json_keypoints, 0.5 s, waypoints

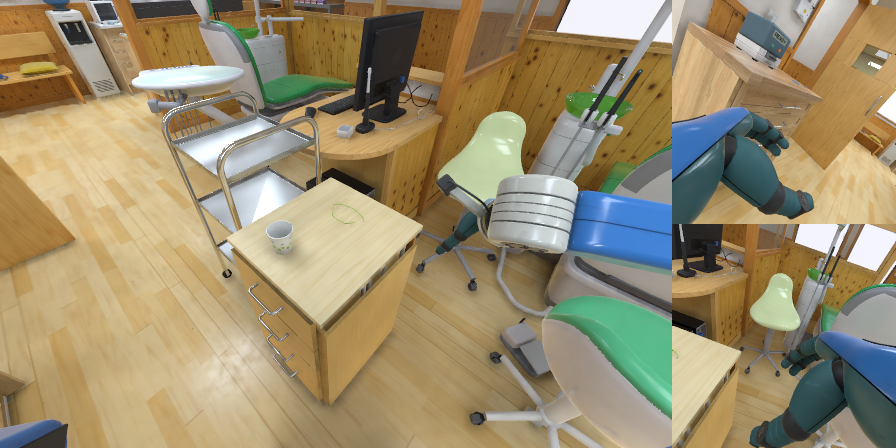R 500 -210 967, 30 27 -91, 67 -74 0, 80, tips 15 -1 124, 21 94 125, 4 95 125. L 176 537 811, 90 32 -28, 33 -94 0, 62, tips 15 -9 125, 21 -85 125, 4 -86 125. Base. Head 2 42. Camera 136 6 1327, 74 2 -68, 3 -100 0
{"right": {"points": [463.9, -241.8, 1077.2, 466.7, -172.5, 967.2, 533.8, -246.9, 967.7], "thumb": [15.0, -0.7, 124.0], "index": [21.1, 94.4, 125.4], "middle": [3.9, 94.5, 125.4]}, "left": {"points": [67.8, 498.7, 844.8, 189.9, 498.5, 810.7, 162.7, 575.6, 810.8], "thumb": [15.3, -8.6, 124.6], "index": [20.9, -85.0, 125.3], "middle": [4.2, -85.6, 125.2]}, "base": [0.0, 0.0, 0.000], "head": [0.031, 0.741]}

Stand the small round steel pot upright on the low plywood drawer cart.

{"right": {"points": [462.9, -244.6, 1077.0, 465.9, -175.0, 967.3, 532.8, -249.2, 967.6], "thumb": [15.0, -0.7, 123.9], "index": [21.1, 94.6, 125.4], "middle": [4.0, 94.3, 124.8]}, "left": {"points": [67.0, 496.7, 846.3, 189.1, 496.4, 812.3, 161.9, 573.6, 812.5], "thumb": [15.4, -8.8, 123.8], "index": [21.0, -85.0, 125.0], "middle": [4.2, -85.3, 125.1]}, "base": [-32.4, -50.7, -0.268], "head": [0.029, 0.741]}
